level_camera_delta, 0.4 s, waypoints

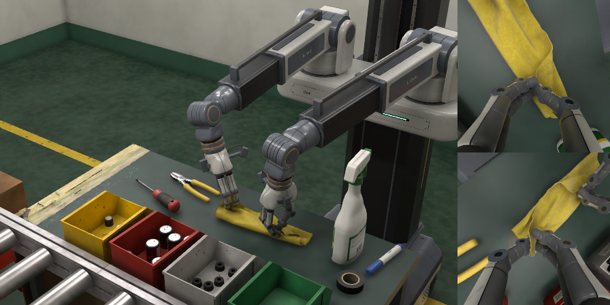R -2 943 1370, 25 95 -18, 31 -25 -92, 0, tips 0 -5 146, 12 4 148, -12 5 147. L 117 964 1281, 1 99 13, 88 -7 47, 0, tips 0 5 146, 12 -1 146, -12 -4 148. Camera 990, 0 50 86, 100 0 0

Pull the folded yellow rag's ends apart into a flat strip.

R500500500t500512494i500489495m500493497 L511486498497510505500t500489495i500506497m500511495
